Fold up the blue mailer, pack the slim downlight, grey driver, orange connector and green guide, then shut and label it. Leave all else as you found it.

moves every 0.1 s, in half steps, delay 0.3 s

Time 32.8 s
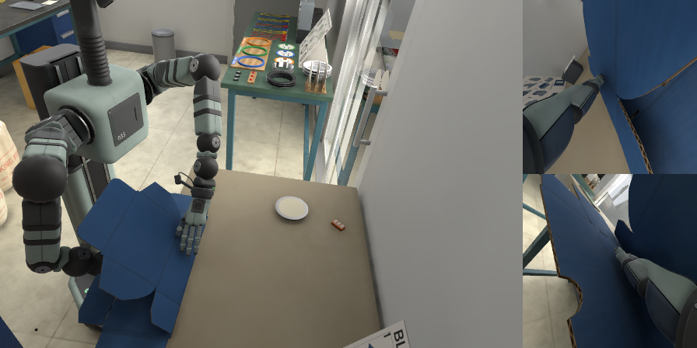C539 R441713399528594517579467551026t547587563i522621581m503630584r485622581e410615377 L472699419499600492510508599024t544412562i523380582m504371586r486378582e471605499

hold
Rm501497503 Lt496500501
Rm501496504
Rm501497503
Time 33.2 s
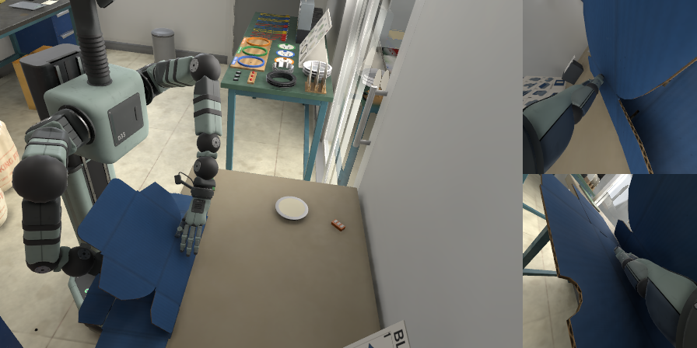C539 R441713399529594517579467551026t547587563i522621581m503630585r485622582e409615377 L472699419499600492510508599024t544412562i523380582m504371586r486378582e471605499

Rm500499501 Lt498500502
hold
Rm500498501
Lt496500501
Rm501498502
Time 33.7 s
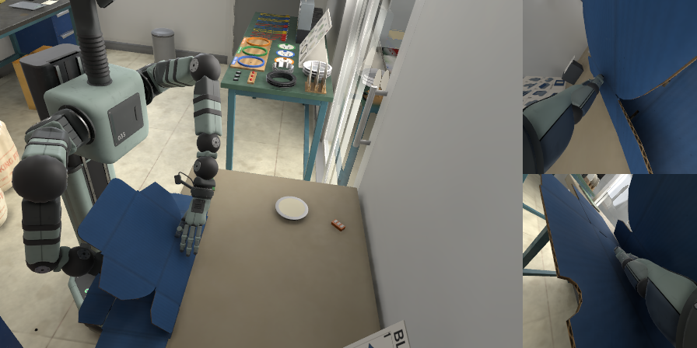C539 R441713400529594518579466551025t547587563i522621581m504629585r485622582e409615376 L472699419498600492510508599024t544412562i523380582m504371586r486378582e471605499

Rm501500501
Ri501499501 Lt497500502
Rm500498503 Lt498500502
Rm500497503
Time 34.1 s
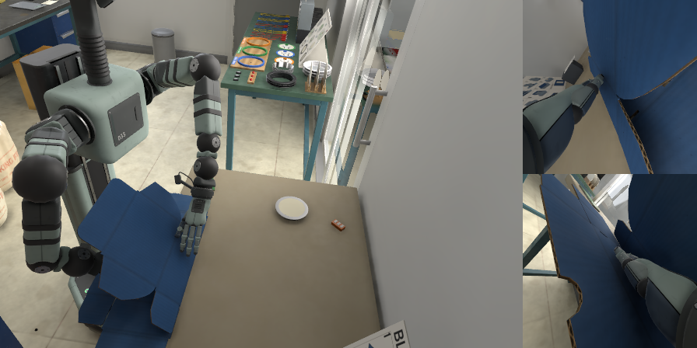C539 R441713400529594517579467551025t547587563i522621581m504629584r485622582e409615376 L472699419498600492510508599024t544412562i523380582m504371586r486378582e471605499

Rm500497503 Lt497500501
hold
hold
Lt496500501
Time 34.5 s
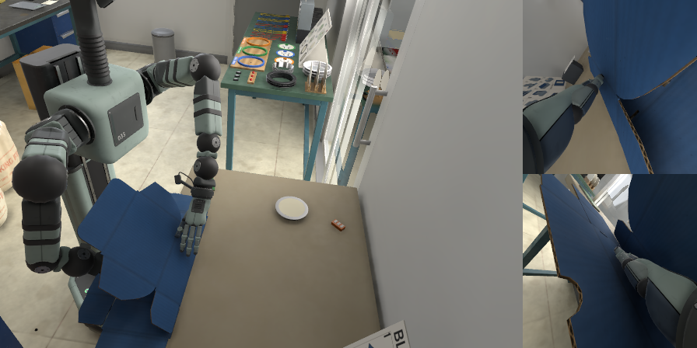C539 R441713399529594518579466551025t547587563i523620581m504629585r485622582e409615376 L472699419498600492510508599024t544412562i523380582m504371586r486378582e471605499

Ri500500501m500497503 Lt497500502
hold
Lt498500502
Ri499498502m500497504 Lt496500501
Ri499497503m500496504
Ri499498502m500497504
